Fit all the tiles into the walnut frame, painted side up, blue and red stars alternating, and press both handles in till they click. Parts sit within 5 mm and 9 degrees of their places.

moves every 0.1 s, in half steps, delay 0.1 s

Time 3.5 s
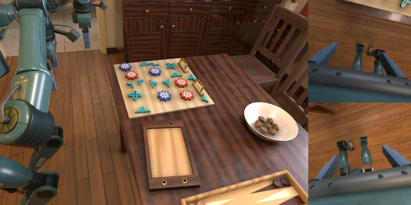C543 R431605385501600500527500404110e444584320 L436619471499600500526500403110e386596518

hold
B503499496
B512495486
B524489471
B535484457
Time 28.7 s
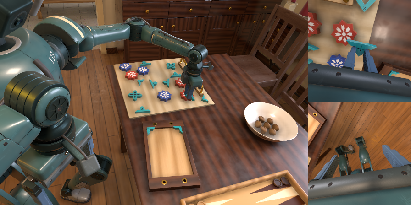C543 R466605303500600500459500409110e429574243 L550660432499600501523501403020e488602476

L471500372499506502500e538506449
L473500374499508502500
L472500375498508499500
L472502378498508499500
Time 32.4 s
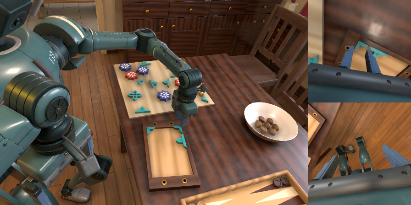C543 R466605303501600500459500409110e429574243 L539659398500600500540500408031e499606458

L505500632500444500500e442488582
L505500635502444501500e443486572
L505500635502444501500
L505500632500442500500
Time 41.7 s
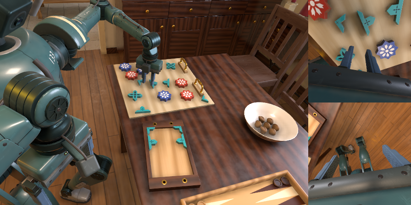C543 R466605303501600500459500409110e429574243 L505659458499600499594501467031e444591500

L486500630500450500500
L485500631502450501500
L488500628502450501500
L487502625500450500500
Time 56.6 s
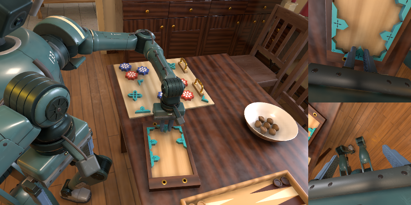C543 R466605303500600500459500409110e429574243 L524666389500600501401500488020e498608459

hold
hold
L500502500
L501506498
L501514498
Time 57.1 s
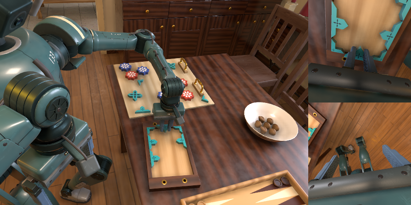C543 R466605303501600500459500409110e429574243 L524666390500600501401500488020e498608460

L500518500
L499514502
L499508502
hold
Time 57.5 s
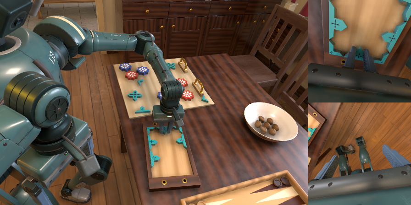C543 R466605303501600500459500409110e429574243 L524669389500600501401500488020e498609459

L500502500
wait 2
L500500500500500500514
L500500500500500500511
hold
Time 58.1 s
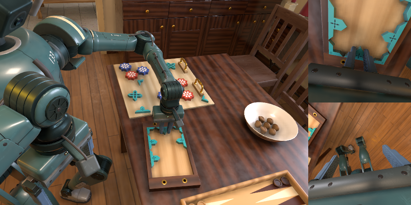C543 R466605303501600500459500409110e429574243 L524670390500600501401500488020e498609460

hold
L500498500
L500488500
L499474502
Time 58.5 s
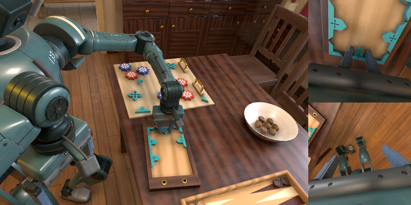C543 R466605303500600500459500409110e429574243 L524669390500600501401500488031e498609460

L491466511
L482464526
L464468548500498500500
L451472568
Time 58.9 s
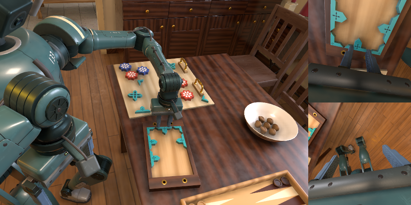C543 R466605303500600500459500409110e429574243 L521662393500600500401500488031e496607463

L437482585499496502500
L430496595499496502500
L435510589502496501500
L445518576502496501500
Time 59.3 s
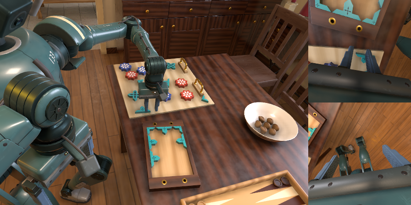C543 R466605303500600500459500409110e429574243 L508659412500600500401500485031e483603480

L460520553
L475520531
L489512514
hold
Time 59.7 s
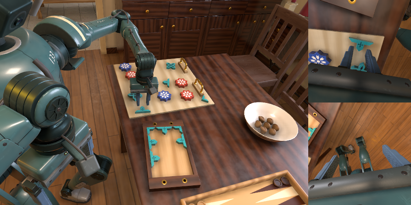C543 R466605303500600500459500409110e429574243 L500663422499600500401499483031e470601490

hold
hold
L500518500
L500534500
L500536500
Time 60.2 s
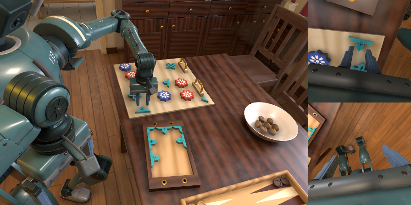C543 R466605303501600500459500409110e429574243 L500665422499600500401499483031e470601490

L502528501
L500518500
hold
hold
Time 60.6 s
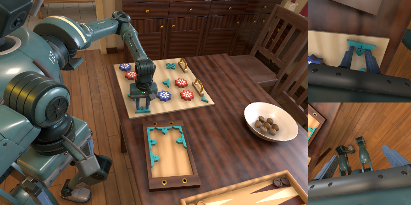C543 R466605303501600500459500409110e429574243 L500671422499600500401499483031e470603490

hold
L500498500500500500484
hold
L500500500
hold
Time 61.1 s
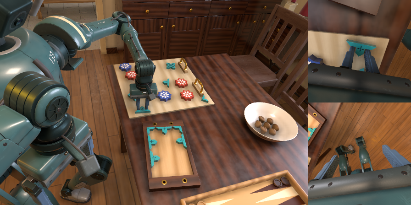C543 R466605303501600500459500409110e429574243 L500671422499600500401499483022e470603490

hold
hold
L500494500500500500492
L500480500
L503468492e507486498
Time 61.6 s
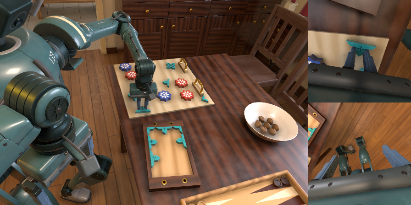C543 R466605303500600500459500409110e429574243 L500670422499600500401499483020e470603490

L509464479
L518464455500500500504
L526466432
L537474409500502500500
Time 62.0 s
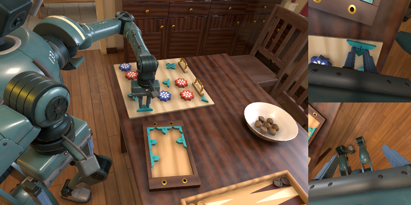C543 R466605303501600500459500409110e429574243 L503662416499600500401499483020e475602487

L543488391
L545498382500502500500
L547500379498504499500
L547500379e562504386
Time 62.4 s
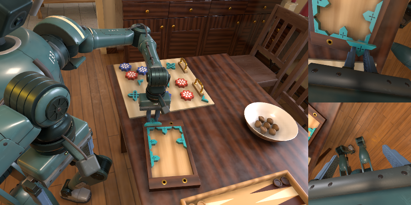C543 R466605303501600500459500409110e429574243 L512660392499600501401499485020e493606468

L547500379498502499500
L546500381
L547502384498502499500
L542506396
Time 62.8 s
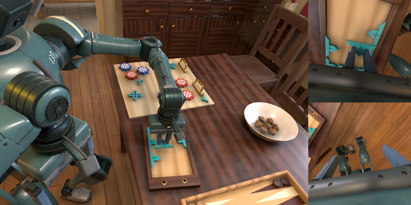C543 R466605303501600500459500409110e429574243 L522660366499600501401499486020e505607442

L536516413500502497500
L527522437
L518522461498502499500
L511518480
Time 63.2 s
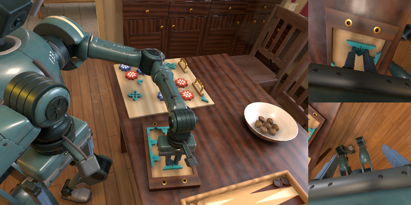C543 R466605303501600500459500409110e429574243 L528663349499600501401499488020e507608422

L506514492
L502508497
hold
hold
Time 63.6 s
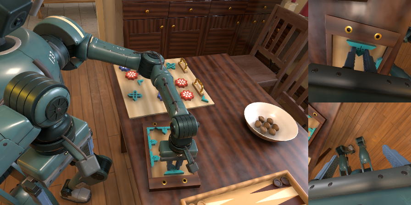C543 R466605303501600500459500409110e429574243 L529666347499600500401499488020e506609418

L500504503
L500508503
L502514501
L500518500
L498516499
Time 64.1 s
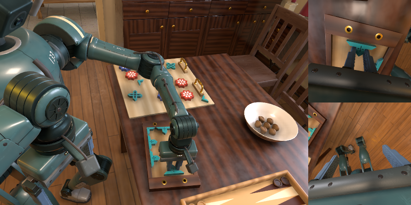C543 R466605303501600500459500409110e429574243 L529667347499600500401499488020e506610419

L500508500
L501502498
hold
hold
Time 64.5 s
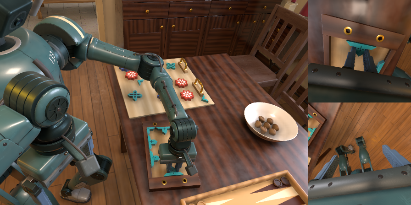C543 R466605303501600500459500409110e429574243 L529670347499600500401499488020e506611418

hold
L500502500500500500515
L500502500500500500511
L500500500
hold
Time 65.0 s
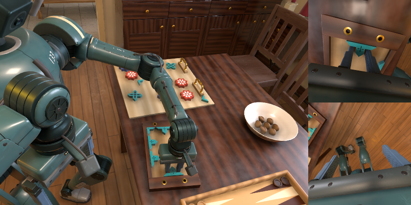C543 R466605303500600500459500409110e429574243 L529670347499600500401499488031e506611418

L500492500
L500480500
L500470510500498500500e505480509
L498466524500492500500
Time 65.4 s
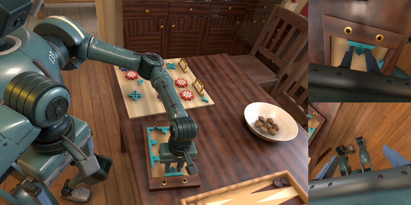C543 R466605303500600500459500409110e429574243 L529668347499600500401500488031e506610418

L498466547500484500500
L498468573500476500500
L498476598500468500500
L499490617500464500500
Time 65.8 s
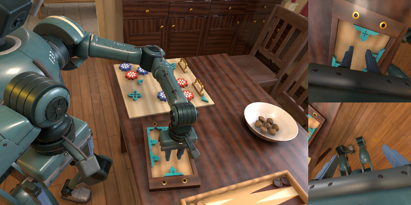C543 R466605303501600500459500409110e429574243 L529661357500600500403500477031e507607429

L499500627502460501500e473496614
L499500630502458501500e463492614
L498500631500458500500e454494609
L496500630499460502500e446492603
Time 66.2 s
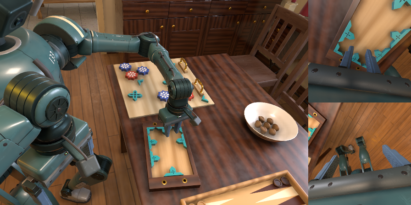C543 R466605303500600500459500409110e429574243 L529659383500600500413500450031e501606453

L498502628500460503500e440490595
L499500630502458501500e433484590
L498500631502458501500
L498500628500460500500
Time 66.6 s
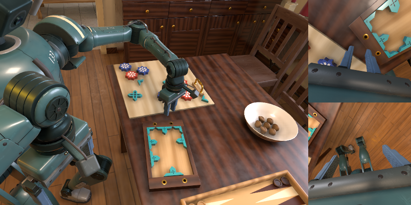C543 R466605303501600500459500409110e429574243 L529659411500600500433500426031e488603475

L499500630500460500500
L496500630502458501500
L499500630502458501500
L499500630500458500500
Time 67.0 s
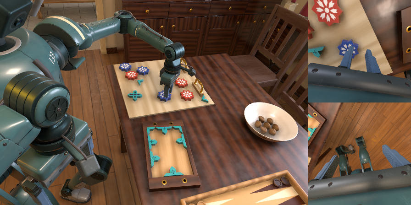C543 R466605303501600500459500409110e429574243 L528659439499600500459499409031e472600489

L498504621500462500500
L497512603502468501500
L499520578503476500500
L499522553501482498500
